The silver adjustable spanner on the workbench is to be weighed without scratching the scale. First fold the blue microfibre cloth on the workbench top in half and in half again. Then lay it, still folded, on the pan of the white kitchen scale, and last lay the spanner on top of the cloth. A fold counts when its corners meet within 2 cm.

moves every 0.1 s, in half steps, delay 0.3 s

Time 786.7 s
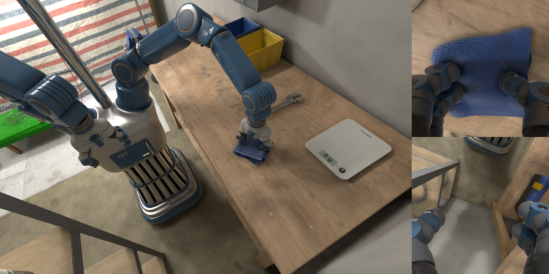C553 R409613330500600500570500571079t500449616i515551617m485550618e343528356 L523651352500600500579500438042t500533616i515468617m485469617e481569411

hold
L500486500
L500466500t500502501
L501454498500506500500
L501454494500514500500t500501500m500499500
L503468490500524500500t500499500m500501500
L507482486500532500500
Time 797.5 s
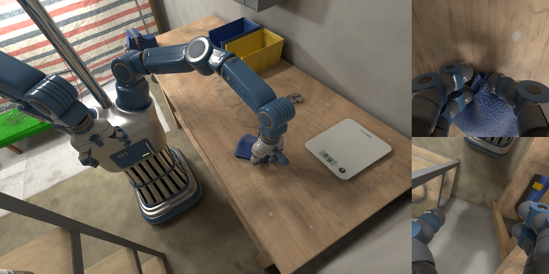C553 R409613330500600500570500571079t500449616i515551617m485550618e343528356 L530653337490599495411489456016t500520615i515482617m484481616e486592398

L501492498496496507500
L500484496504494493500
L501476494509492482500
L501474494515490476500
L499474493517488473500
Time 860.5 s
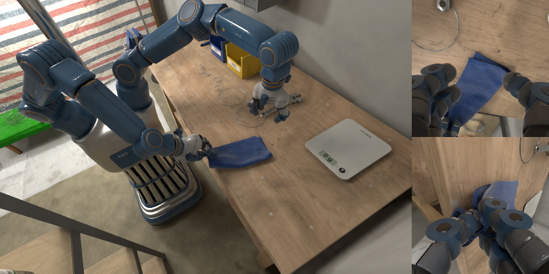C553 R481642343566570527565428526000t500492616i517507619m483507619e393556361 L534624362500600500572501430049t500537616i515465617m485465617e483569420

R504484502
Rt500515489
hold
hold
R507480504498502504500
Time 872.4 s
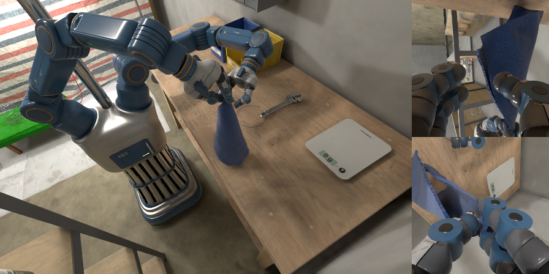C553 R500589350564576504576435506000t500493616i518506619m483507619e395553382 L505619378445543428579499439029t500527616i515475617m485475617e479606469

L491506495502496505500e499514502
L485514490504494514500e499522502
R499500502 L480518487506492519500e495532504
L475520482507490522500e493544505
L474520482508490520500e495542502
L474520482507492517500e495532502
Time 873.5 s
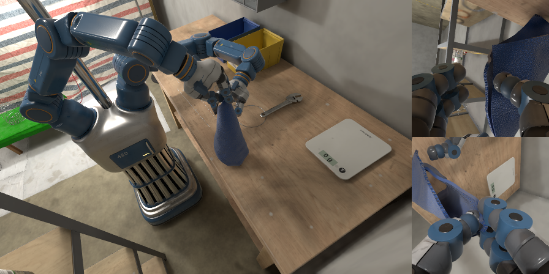C553 R499589350564576504576435506000t500493616i518506619m483507619e395553382 L496627370444536425583522448029t500527616i515475617m485475617e478618470

L485502485
L483500489
L483500493
L486500497
L486500497
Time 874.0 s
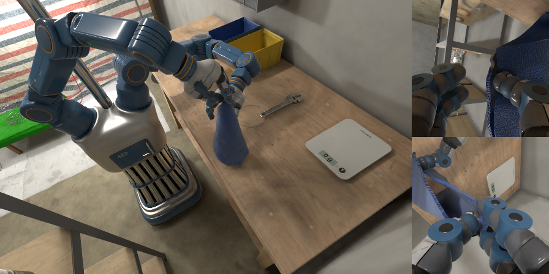C553 R499589350564576504576435506000t500493616i518506619m483507619e395553382 L492627366444535425583522448029t500527616i515475617m485475617e478619469

hold
L497498501
hold
hold
hold
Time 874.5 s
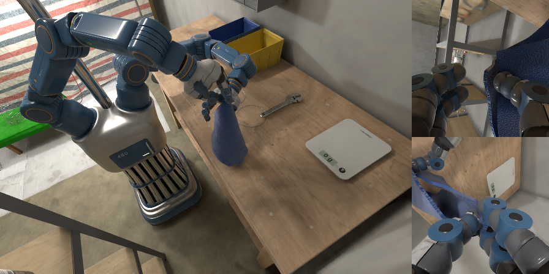C553 R499589350564576504576435506000t500493616i518506619m483507619e395553382 L489627365444535425583522448029t500527616i515475617m485475617e478619470

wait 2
R500498500500506500500 L493500501
R500498500500510500500e502504517 L486500501
R499500502500514500500 L484500501500496500500
R501500503500518500500 L483500498500492500500
R499498502500520500500 L483504493500488500500
R499498502500522500500 L487506491500484500500
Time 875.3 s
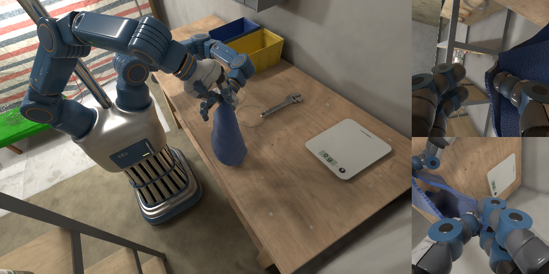C553 R499589350564576500576436501000t500493616i518506619m483507619e395553385 L487627365445535425583522449029t500527616i515475617m485475617e477619472

R500500500500518500500 L489504492500484500500
R500500500500514500500i497489494 L492504494500488500500
L496502495500494500500
hold
hold
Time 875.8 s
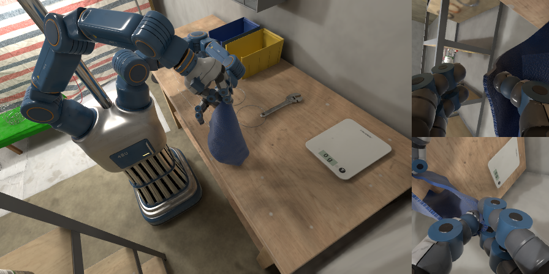C553 R500589350563577489575436487000t500493616i518506619m483507619e396554390 L483629363454535418589522460029t500527616i515475617m485475617e473618476

Rt500517489i497489493m502487492
hold
hold
Rt500517489i497488493
hold
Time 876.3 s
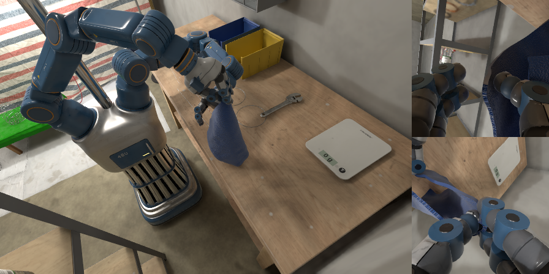C553 R499589350563577488575436487000t500493617i518506619m483507619e396554391 L483629363455535418589522461029t500527616i515475617m485475617e473618476

hold
Rt500516488i497487492
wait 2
L500500500t500497500i500502500m500502500
L503502499t500495500i500504500m500505500
L504502497t500495500
L504500497t500495500i500504500m500505500
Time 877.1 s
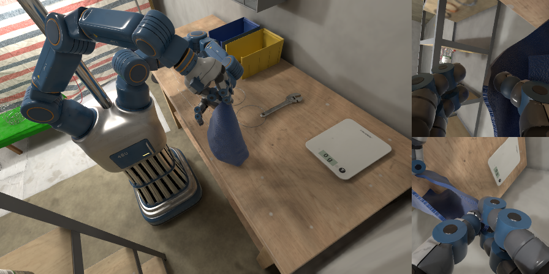C553 R499589350563577488575436487000t500494617i518506619m483508619e396554391 L483629363455535418589522460029t500526616i515475617m485475617e473618476

L503500499t500495500i500504500m500505500
L504500500t500495500i500504500m500505500
L505500498t500495500i500505500m500505500
L504500497t500494500i500505500m500505500
L503502499t500494500i500505500m500506500
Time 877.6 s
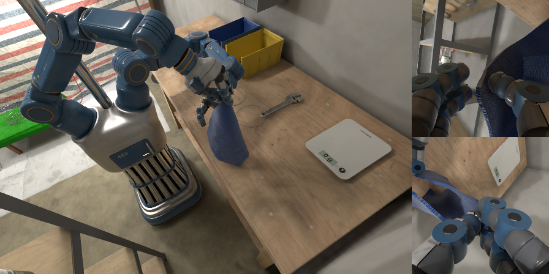C553 R499589350563577488575436487000t500494617i518506619m483508619e396554391 L484629363455535418589522460016t500519616i515480617m485481618e474618476

L503502499t500494500i500505501m500507503
Lt500494500i500506503m500507502
Lt500494500i500507502m500508500
Lt500494500i500508500
Lt500494499m500506497
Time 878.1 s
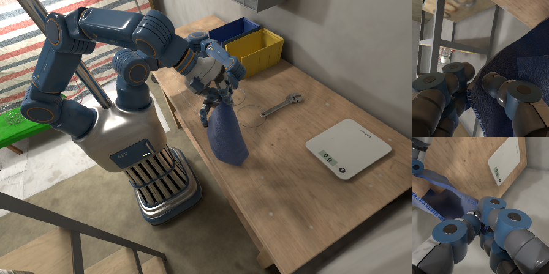C553 R500589350563577488575436487000t500494617i518506619m483508619e396554391 L485630362455535418589522460003t500512616i515486619m485487621e474619475

Li500506497
Lt500498499i500505498
Lm501501500
hold
Lm501501500
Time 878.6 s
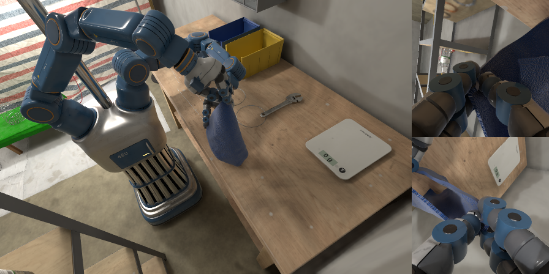C553 R500589350563577488575436487000t500494617i518506619m483508619e396554391 L485630362455535418589522461000t500508617i516491620m484490620e474619475

Li499501500
Lt500494496i499502499m500505498
R500500500503504499500 L499498502501500498500t500489493i499506497m500508496
R499500497508512497500 L495494504505498496500t500486491i499509495m500511494
R497502496514520499500 L492492507506498492500
R498502495517522498500 L491492509506500489500i498508496
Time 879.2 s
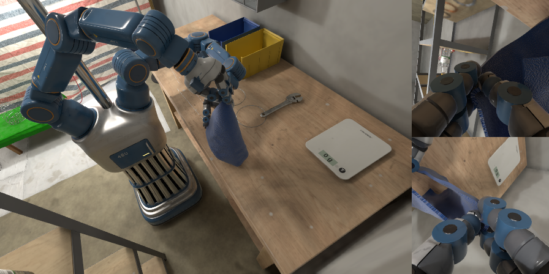C553 R500589350563577488575436486000t500494617i518506619m483508619e396554391 L485630362455535418589522460000t500508617i516492620m484490621e474618475

R499502493517522498500 L493492510506500489500t500487492m501512494
R497502492517522498500 L494490511506498492500t500487492
R497502494516522499500 L494490511506498492500i497505497
R498502495516522499500 L494490511507498490500i497506497m501513493
R498502495517522498500 L496490512507500490500
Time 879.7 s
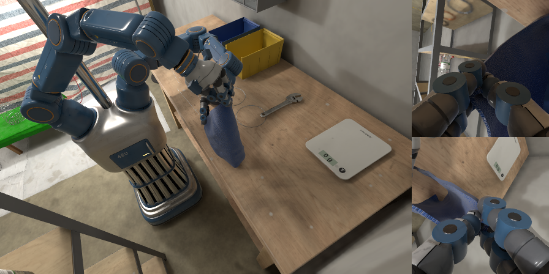C553 R499589349563577487569438464000t500494617i519506619m483508619e397555391 L484628364459543420591517462000t500506616i518497617m484489621e473611478

R499502493515524497500 L497490510507500490500
R498502495515524497500 L497490510505500491500m501514493
R497502496517522498500 L497488510505498491500
R498502495517522498500 L499488511507498490500
R497502492515522497500i496488493 L500490509507500490500
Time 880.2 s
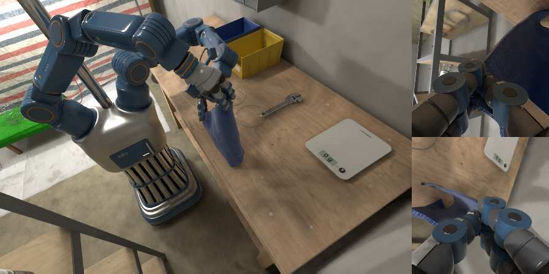C553 R499590347561578486558444441000t500494617i519506619m483508619e398556391 L482625367464552422593511464000t500505616i519497617m483489621e471604480

R497502492514522499500e507510504 L500490509506500492500
R498502495516524499500 L501488512506498492500
R500502496517524498500 L502488510506498489500
R497502494515522497500 L503488508506500489500
R497502492515522497500 L504488509507500490500
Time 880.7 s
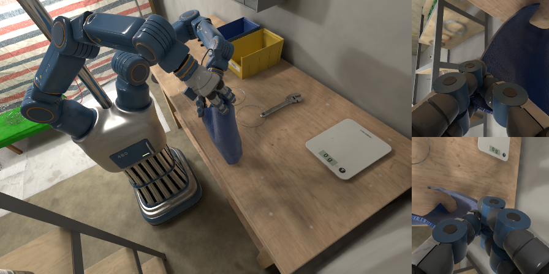C553 R498591345560579485542453422000t500494617i519505618m483508619e399558391 L482622370470559425594505466000t500505616i519497617m482490620e469596482

R498502495515524497500 L503488511506498492500
R498502495515524497500 L504488509506498492500
R498500495515522497500 L504488509507500490500
R499502493515522497500 L507488508507500490500
R498502495515524497500 L507488508506498489500
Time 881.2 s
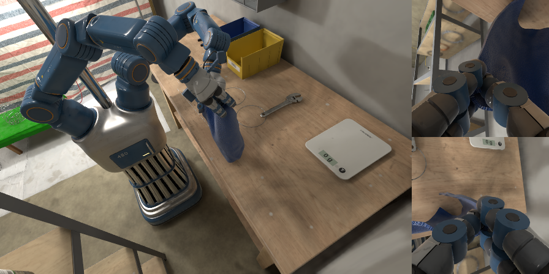C553 R498592344558580484522465409000t500494617i519505618m483508619e400559390 L483619372476566429594499467000t500505616i519497617m482490620e467589482

R498502495515524497500 L507488508506498489500
R498502495515522497500 L507488508506500492500
R498504495514522499500 L508488506506500492500
R498502495514524499500 L508488506507498490500
R498502495515524497500 L510488507507498490500
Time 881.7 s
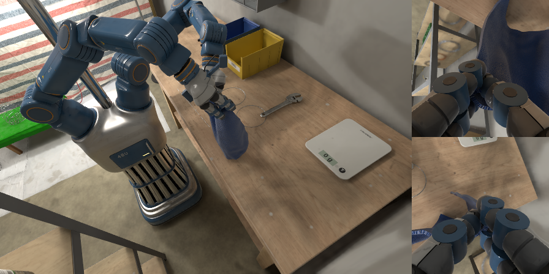C553 R498592342557580483500479402000t500494617i519505618m483508620e401560389 L485616375483572433594492468000t500505616i519497617m482491620e465583482

R497500494515524497500 L510486507505500491500
R499502493514524496500 L511486506505500491500
R499502493514524496500 L512488504507498490500
R498502495514520496500 L509490505506498492500
L504492502
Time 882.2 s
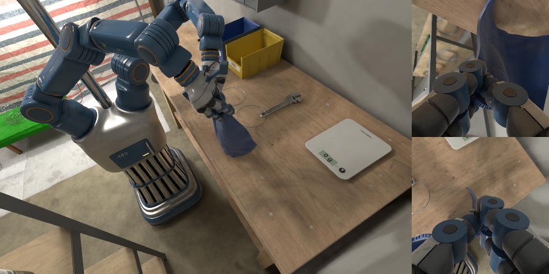C553 R497593340555581482478493403000t500494617i520505618m483508620e401561388 L488612376490577437594486468000t500505616i519497617m482491620e463577481

L502496501501500498500
R501500503500500500500
R499500502
R498500499500502500500
R499500497505508498500e504510500 L504496502502500496500
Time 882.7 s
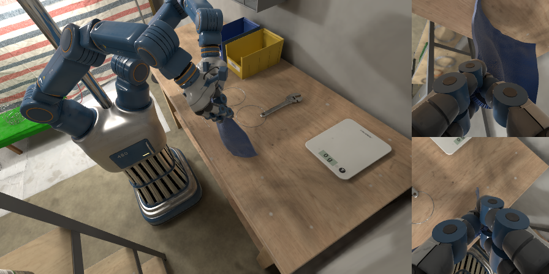C553 R497593339555582482467501406000t500494617i520504618m483508620e402562388 L490610377494580440593482468000t500505616i519497617m482491620e463574481

R499502497511518497500 L510490503504498493500
R498502495513524498500 L512488504506498492500
R497500494515524497500 L512486504507500490500
R497502492515524497500 L512486502506500489500
R499502493514524496500 L515486501507498490500
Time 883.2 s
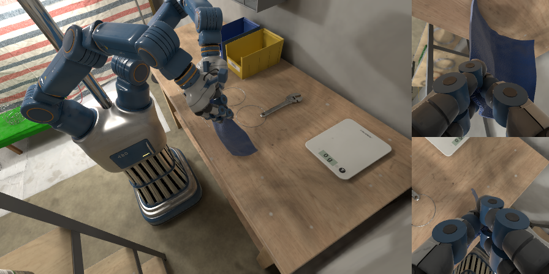C553 R497594339554582481458506409000t500494617i520504618m483508620e402563388 L491609377497581441593480468000t500505616i519497617m482491620e462572480

R498502495514524496500 L515486501507498490500
R498502495514524496500 L513486500507498490500
R498502495514524496500 L513486500506498489500
R498502495514524496500 L515486501505500491500
R498502495514524496500 L515486501506500492500
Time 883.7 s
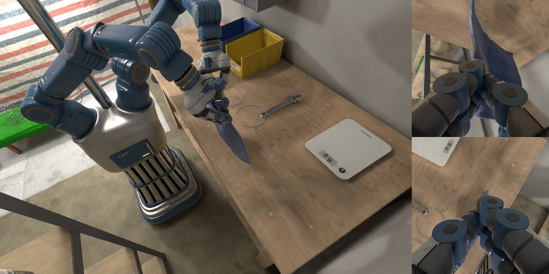C553 R497595337553583480440520423000t500494617i520504618m483508620e403564387 L495606378505585447591474467000t500505616i519497617m482491620e461567477

R499502493514524496500 L514486499507498490500
R497502492514524496500 L515486497507498490500
R497502494514524496500 L515486497506500489500
R498502495514522496500 L517486498506500489500
R500502496514524496500 L517484498507498490500
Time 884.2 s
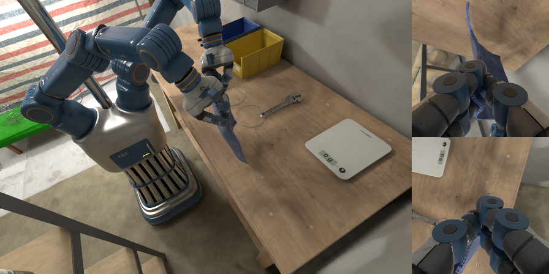C553 R497595335551583479425531442000t500494617i520504618m483508620e404566386 L499602378514587452589468467000t500505616i519497617m482492620e460562474

R498502495514524496500 L516484495506498492500
R498502495514524496500 L514484494505498491500
R498502495514524496500 L516486495506498489500
R498502495512524495500 L516490495507500490500
R497502492512524495500 L517496493507500490500
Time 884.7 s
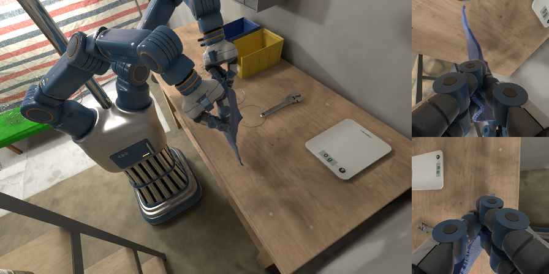C553 R496596334550584478416541465000t500494617i520504617m483508620e404567384 L503598377521588458586462465000t500505616i519497617m481492620e460557469

R498502495514524496500 L517500493506498489500
R498502495514524496500 L515502492506498489500
R498502495513524493500 L515502492507498490500
R498502495513524493500 L518502491507498490500
R498500495512524495500e505510498 L516502491505500491500
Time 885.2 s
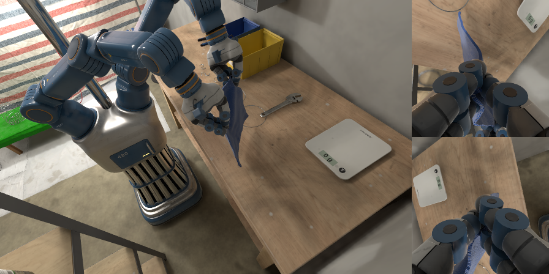C553 R496597332548585477412547490000t500494617i520503617m483508620e405568383 L508597375530588463582457464000t500505616i519497617m481492620e459553464

R498502495512526495500 L516502491505500491500
R498502495512526495500 L516502491507498490500
R498502495512524495500 L516502491507498490500
R497502492514524496500 L516502491506500489500
R499502493514524496500 L517502489506498489500
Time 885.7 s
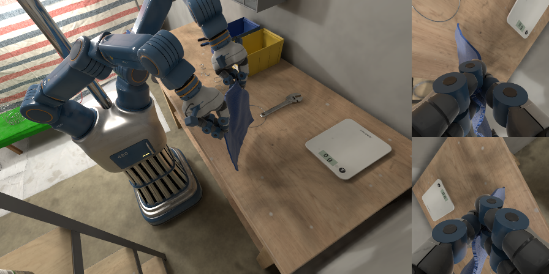C553 R495598330547585476416552517000t500494617i520503617m483508620e406569383 L513598372538587469579452462000t500505616i519498617m481492620e459549458

R498502495512524495500 L515502488506498492500
R497502496506516497500 L511500492505500494500
hold
L499498502498500499500
R499498502500500500500
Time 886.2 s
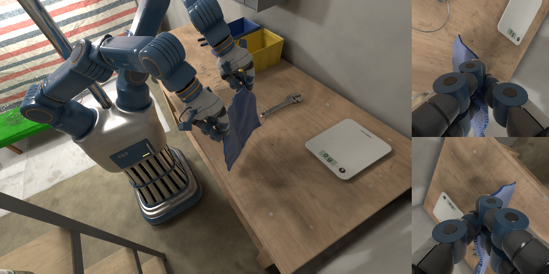C553 R495598328546586475425552540000t500494617i521503617m483508620e406570381 L517598369546585475575448459000t500505616i519498617m481492619e459546452

hold
hold
hold
hold
hold
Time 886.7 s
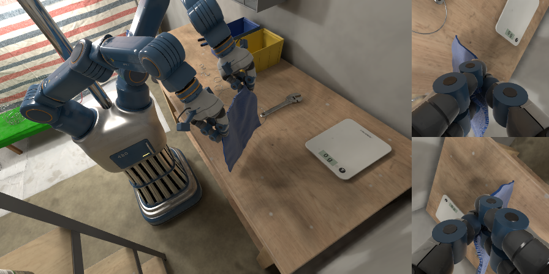C553 R495598328545585475425552541000t500494617i521503617m483508620e406570381 L517598369546585475575447459000t500505616i519498617m481492619e459546452

hold
R500500500
hold
hold
hold
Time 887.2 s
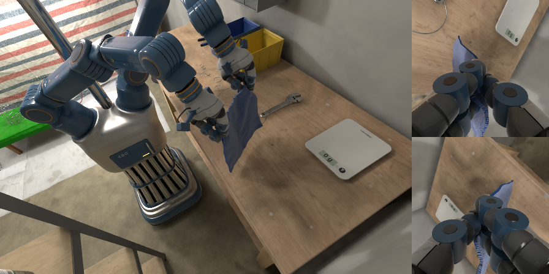C553 R495598329545585475425552541000t500494617i521503617m483508620e406570381 L517598369546585475575447459000t500505616i519498617m481492619e459546452

hold
hold
hold
hold
hold
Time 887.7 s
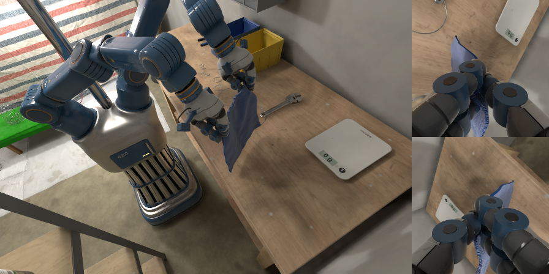C553 R495598328545585475425552541000t500494617i521503617m483508620e406570381 L517598369546585475575447459000t500505616i519498617m481492619e459546453

hold
hold
hold
hold
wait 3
R501518498500500496500 L502520501499500497500
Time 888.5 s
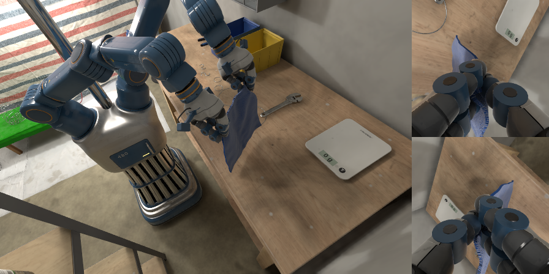C553 R495598328545585475425552541000t500494617i521503617m483508620e406570381 L517598369546585475575447459000t500505616i519498617m481492619e459546453

R505538494497500492500 L507540499498500495500
R516548491494500490500 L517548493496500491500
R525546486491500486500 L527546487493500487500
R531544480491500484500 L532542483491500484500
R534540479491500482500e512532507 L534540482489500483500
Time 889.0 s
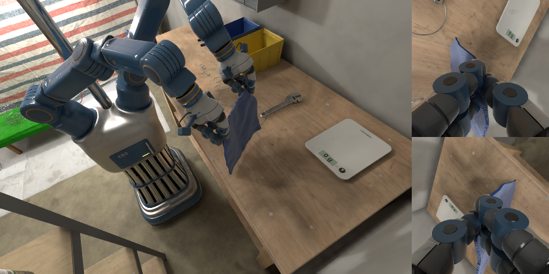C553 R496604328549583474427555540000t500494617i521503617m483508620e407572385 L519604369549583474573445460000t500505616i519498617m481492619e460546452

R535540480490500481500 L537540481490500481500
R535540480488502480500 L537540481489500478500
R535540480487502477500 L537538481487500477500
R536538478488500476500 L537538481487500477500
R538538479488498476500 L537540481485500476500
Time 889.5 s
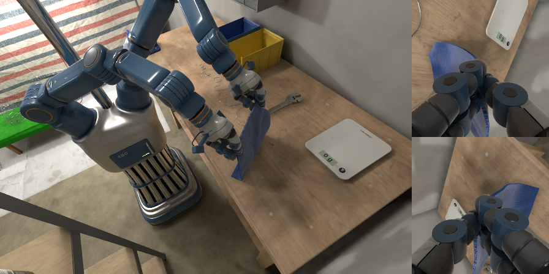C553 R505616322561572467437569535000t500494617i521503617m483508620e410580387 L528616364561572467563431465000t500505616i519498617m481493619e467551448

R537538481486500475500 L535540480486500475500
R533542485485500476500 L532542483486500475500
R523542490488500480500e507532488 L524542488487500477500
R504542497493500487500e505522503 L505542498
R488540505 L487538507
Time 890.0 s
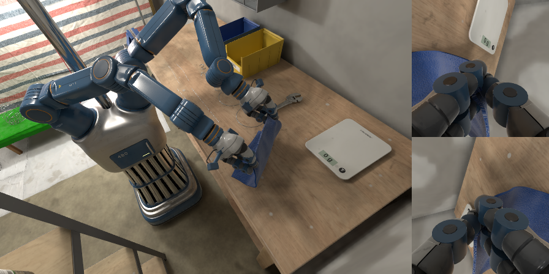C553 R515627317575552459454585525000t500494617i520503617m483508620e412588383 L538627358574553459546415474000t500505616i519498617m481493619e479570449

R478534511500500500500 L479534514
R475534514503500504500 L476534515501500503500
R476530515503500504500 L476532515503500504500
R475528514503500504500 L475528514503500504500e501516512
R475524514503500504500 L475524514503498504500e501514512
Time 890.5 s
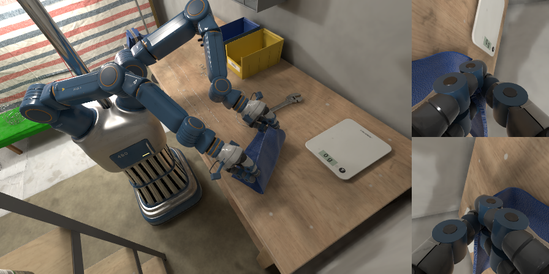C553 R514638317578545457460589522000t500494617i520503617m483508620e413593388 L537638359578546457540411478000t500505616i519498617m481493619e483581452

R479520514502500505500 L477522513502500505500
R487512507 L489514508
hold
hold
R500500500 L500498500
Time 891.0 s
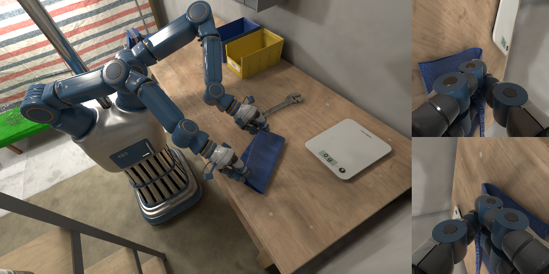C553 R508644321576549458457587524000t500494617i520503617m483508620e413594394 L531645363576550458544413476000t500505616i519498617m481493619e483584455

hold
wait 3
Re500488491
Re499478486
R495500504502502501500 L501500503502500501500
R492506511503506504500e495474497 L502504505502504501500
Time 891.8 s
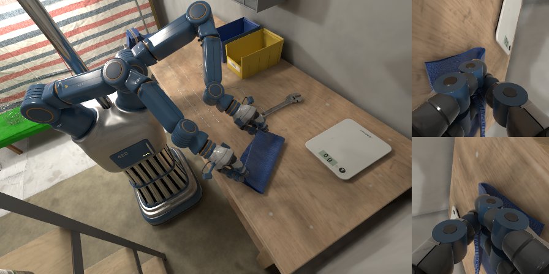C553 R508645321576550458457587524000t500494617i520503617m483508620e413593394 L531645363576550458544413476000t500505616i519498617m481493619e483584455

R489508517503508504500e496474500 L504506509503508504500
R488508519502508505500e495478504 L506508510502508505500
R487510516503508506500e495476497 L504510509503508506500
R489516512505506507500e494474486 L503516506505506507500
R492518507505504507500 L503516504503504506500
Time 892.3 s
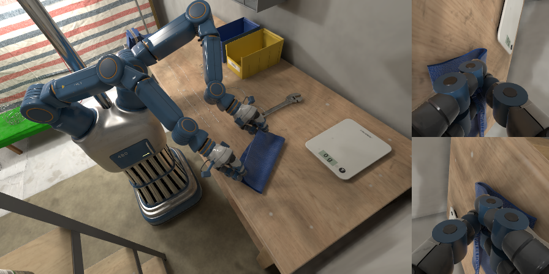C553 R506646323573552456456585527000t500494617i520503617m483508620e412587393 L531646364573552456545415473000t500505616i519498617m481493619e482582456

R495516504503502506500 L501516503504502505500
R496510503503500504500 L499512502504500505500
hold
L499500502
hold
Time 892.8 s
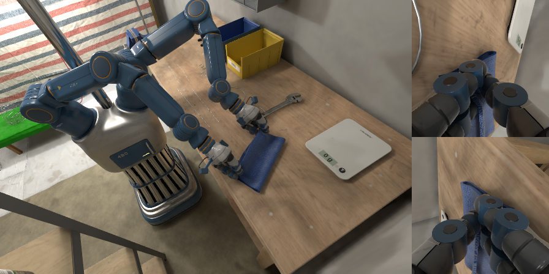C553 R504650326568558455452582532000t500494617i521503617m483508620e411582389 L532650365569558456548418468000t500505616i519498617m480493619e482581456

hold
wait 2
R499500497
hold
hold
L500498500498500499500
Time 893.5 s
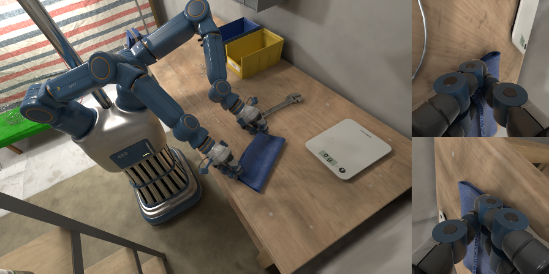C553 R504651326568558456452581532000t500494617i521503617m483508620e411582388 L532650365568558456549419468000t500505616i519498617m480493619e482581456

R500490500496500498500 L503488499497500496500
R503480499494500495500 L503478499495500493500
R503474499496500491500 L503474499493500492500
R505472498494500490500 L504476497493500492500
R509484496495500493500 L509488496495500493500
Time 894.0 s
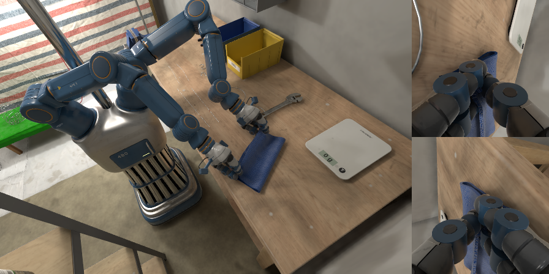C553 R504649325569556454453583530000t500494617i521503617m483508620e411583392 L532648365570556455546417469000t500505616i519498617m480493619e482581457

R510502494 L513502493
R505516494503500504500 L509514496503500504500
R501524498506500510500 L501520498507500508500
R496524500506500510500 L497520501506500510500
R497514501505500507500 L497518501504500509500
